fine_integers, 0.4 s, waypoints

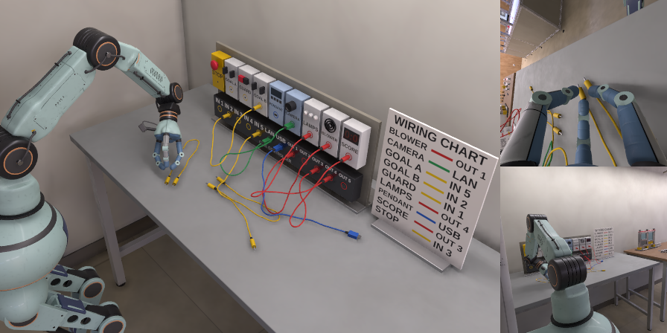R 407 -33 48, -43 -66 -61, 33 52 -79, 17, tips 0 -17 147, 15 8 146, -14 8 147. Base. Camera -138 -1333 1044, 45 67 -59, 83 -56 -1
40683,-3327,4836,-7384,-25093,12296,1696,0,-1657,14671,1450,848,14647,-1389,808,14678,0,0,0

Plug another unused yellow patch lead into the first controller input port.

40647,-3365,3573,-7388,-25090,12283,1624,0,-1625,14606,1412,843,14706,-1421,820,14691,4,17,0
